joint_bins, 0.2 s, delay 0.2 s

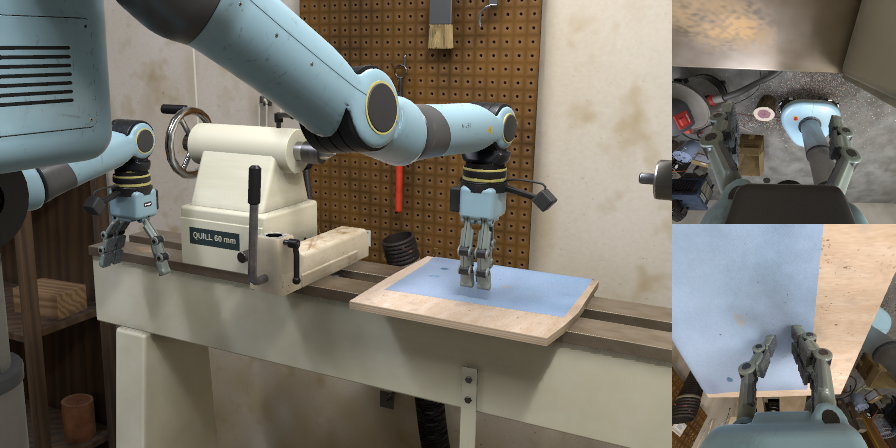R joints 52 10 35 7 -88 -100, 617 -349 951, -1 1 -100, -100 -4 1, 21. L joints 24 0 78 0 -102 0, 502 241 909, 0 0 -100, 0 -100 0, 104. Torso joints 604. Camera -486 -761 1297, 84 50 -22, 51 -86 0

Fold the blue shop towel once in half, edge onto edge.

128 128 128 128 128 128 52 128 128 128 128 128 128 255 128
